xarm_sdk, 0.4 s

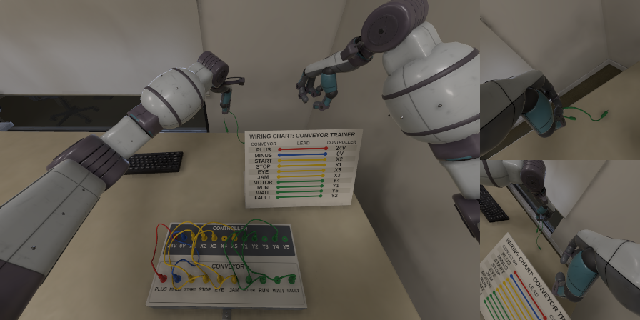R 751 -229 351, 1 0 -100, 89 45 0, 12, tips 24 35 134, 26 82 136, 9 54 93. L 969 63 205, 0 0 -100, -100 6 0, 0, tips 24 -49 134, 28 -65 136, 9 -56 78. Base. Head 0 45. Camera 225 0 629, 71 0 -71, 0 -100 0
right.set_servo_cartesian([751.4, -228.5, 351.4, 179.8, 0.3, 116.9])
right.set_gripper_position(88)
right.move_thumb(23.8, 35.2, 133.5)
right.move_index(25.9, 81.6, 135.5)
right.move_middle(8.7, 54.4, 92.9)
left.set_servo_cartesian([969.1, 62.6, 204.8, 179.9, 0.3, -93.7])
left.set_gripper_position(0)
left.move_thumb(24.5, -49.0, 133.9)
left.move_index(28.0, -65.4, 135.6)
left.move_middle(9.0, -55.9, 78.4)
base.move(0.0, 0.0, 0.0)
head.move(-0.1, 45.1)

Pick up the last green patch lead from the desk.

right.set_servo_cartesian([751.2, -228.3, 351.5, 179.8, 0.3, 116.9])
right.set_gripper_position(91)
right.move_thumb(23.9, 35.1, 132.7)
right.move_index(26.0, 81.5, 135.6)
right.move_middle(8.8, 54.4, 92.5)
left.set_servo_cartesian([945.2, 64.2, 293.7, 179.4, 0.0, -100.2])
left.move_thumb(25.2, -54.3, 131.3)
left.move_index(28.8, -60.7, 133.0)
left.move_middle(9.1, -56.0, 78.4)
base.move(-0.2, 0.1, 0.0)
